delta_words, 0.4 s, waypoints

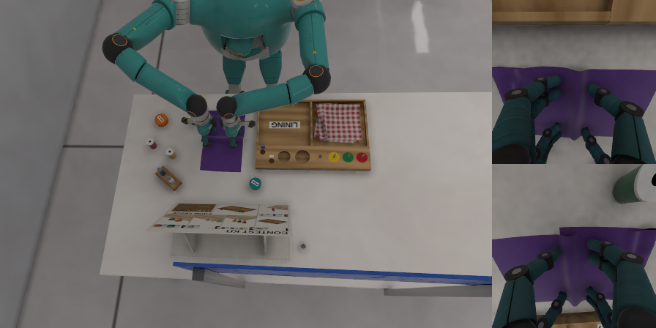R -254 1199 583, 0 100 1, 11 -1 99, 40, tips 0 -29 145, 12 28 146, -12 28 146. L -151 1199 572, 0 100 1, -10 1 -99, 39, tips 0 29 145, 12 -27 146, -12 -28 146. Base. Camera 1216, -9 93 36, 100 9 0

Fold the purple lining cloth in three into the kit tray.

R left 1 down 3 tipaway 0 close 13t500508500i500493500m500493500 L down 2 near 1 close 12t500494500i500506500m500506500 B500500500
